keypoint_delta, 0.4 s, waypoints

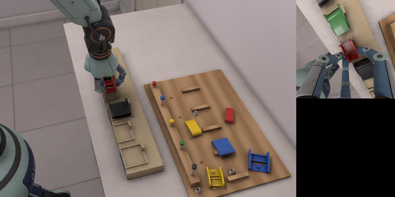R -134 717 733, -5 98 17, 73 15 -67, 25, tips 0 -11 146, 35 20 147, -9 5 146. Base. Camera 794, 0 73 69, 100 0 0

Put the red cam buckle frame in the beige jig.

R500502495509500500488498519t500501500i495497499m502500500 B500500500
